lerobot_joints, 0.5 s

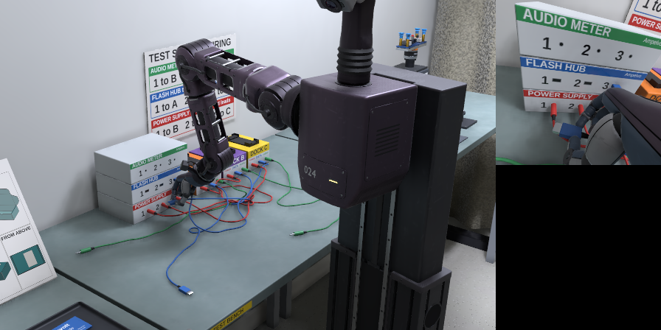R joints -13 103 -85 114 -20 -59 -134, 103 -565 911, 44 -12 -89, -26 -97 0, 6, tips 14 25 90, 15 50 92, 5 37 55, -8 35 48, -18 35 44. Torso joints 773. Base. Camera 929 770 1642, -59 -72 -37, -78 63 1
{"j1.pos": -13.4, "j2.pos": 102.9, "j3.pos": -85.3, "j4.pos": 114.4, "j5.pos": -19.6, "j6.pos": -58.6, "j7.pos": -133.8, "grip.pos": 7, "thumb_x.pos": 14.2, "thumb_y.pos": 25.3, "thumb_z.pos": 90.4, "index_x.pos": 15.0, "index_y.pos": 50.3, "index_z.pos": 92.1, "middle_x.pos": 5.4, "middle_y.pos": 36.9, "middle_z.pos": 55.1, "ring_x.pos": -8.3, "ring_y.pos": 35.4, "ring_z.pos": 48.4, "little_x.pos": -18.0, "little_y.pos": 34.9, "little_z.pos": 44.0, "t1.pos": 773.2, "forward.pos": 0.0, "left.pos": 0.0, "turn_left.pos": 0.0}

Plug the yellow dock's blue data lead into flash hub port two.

{"j1.pos": -11.5, "j2.pos": 105.2, "j3.pos": -79.7, "j4.pos": 119.5, "j5.pos": 4.7, "j6.pos": -59.5, "j7.pos": -136.5, "grip.pos": 0, "thumb_x.pos": 13.9, "thumb_y.pos": 29.2, "thumb_z.pos": 88.6, "index_x.pos": 16.2, "index_y.pos": 46.0, "index_z.pos": 90.5, "middle_x.pos": 5.4, "middle_y.pos": 36.9, "middle_z.pos": 55.2, "ring_x.pos": -8.5, "ring_y.pos": 35.9, "ring_z.pos": 47.7, "little_x.pos": -18.3, "little_y.pos": 35.1, "little_z.pos": 43.7, "t1.pos": 773.2, "forward.pos": -0.1, "left.pos": 0.0, "turn_left.pos": 0.0}
